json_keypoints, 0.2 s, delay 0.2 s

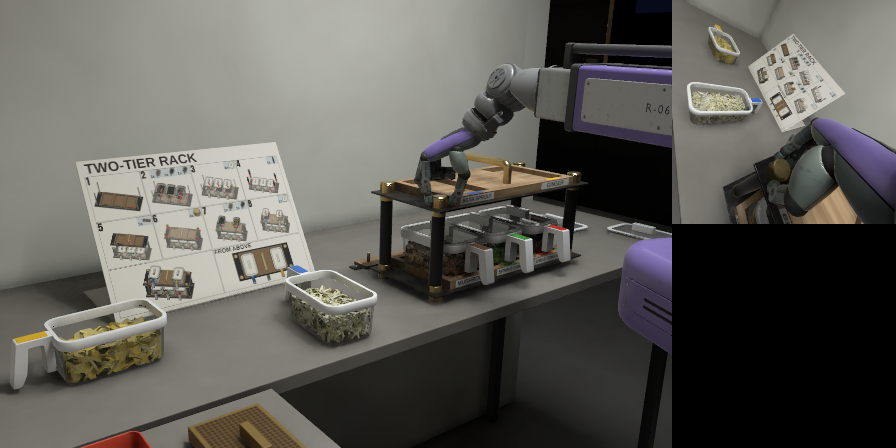R 616 234 1000, 0 0 -100, 53 85 0, 26, tips 15 25 122, 24 65 123, 6 65 123, -9 31 79, -18 32 70. Base. Camera -477 664 1274, 94 -20 -27, -21 -98 0
{"arm": {"points": [615.8, 233.8, 1120.4, 604.2, 214.4, 1000.4, 628.3, 253.0, 1000.4], "thumb": [14.6, 24.6, 121.6], "index": [24.1, 65.1, 123.1], "middle": [6.1, 65.2, 123.2], "ring": [-8.8, 31.2, 78.8], "little": [-17.6, 31.7, 69.8]}, "base": [0.0, 0.0, 0.000]}

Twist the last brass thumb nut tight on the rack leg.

{"arm": {"points": [613.3, 229.8, 1120.5, 606.7, 219.2, 1000.5, 620.6, 240.2, 1000.6], "thumb": [17.5, 50.0, 112.7], "index": [21.7, 50.8, 119.2], "middle": [5.3, 50.9, 117.1], "ring": [-8.8, 30.3, 74.9], "little": [-16.6, 31.7, 67.0]}, "base": [-0.1, -0.1, 0.000]}
